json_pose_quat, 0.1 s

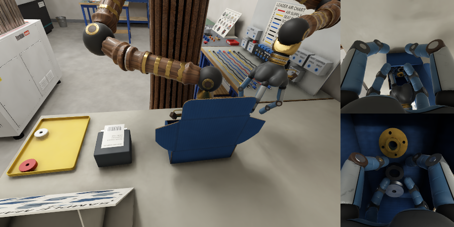R 637 4 22, 5 0 -100, -76 65 -4, 58, tips 0 -39 179, 38 1 178, 0 38 178, -41 0 179. L 581 238 156, 14 -17 -98, 65 76 -4, 55, tips 0 37 179, 37 0 179, 0 -37 179, -37 0 179. Base. Camera 1075 -183 549, -76 12 -64, 10 99 6
{"right": {"position": [0.637, 0.004, 0.022], "rotation": [0.022, -0.418, 0.908, -0.010], "gripper": 0.058, "thumb": [0.000, -0.039, 0.179], "index": [0.038, 0.001, 0.178], "middle": [0.000, 0.038, 0.178], "ring": [-0.041, 0.000, 0.179]}, "left": {"position": [0.581, 0.238, 0.156], "rotation": [0.096, 0.345, 0.932, -0.056], "gripper": 0.055, "thumb": [0.000, 0.037, 0.179], "index": [0.037, 0.000, 0.179], "middle": [0.000, -0.037, 0.179], "ring": [-0.037, 0.000, 0.179]}, "base": [0.000, 0.000, 0.000]}

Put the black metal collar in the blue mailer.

{"right": {"position": [0.637, 0.005, 0.021], "gripper": 0.061, "index": [0.041, 0.000, 0.179], "middle": [0.000, 0.042, 0.179], "ring": [-0.040, 0.000, 0.179]}, "left": {"thumb": [0.000, 0.038, 0.179]}}
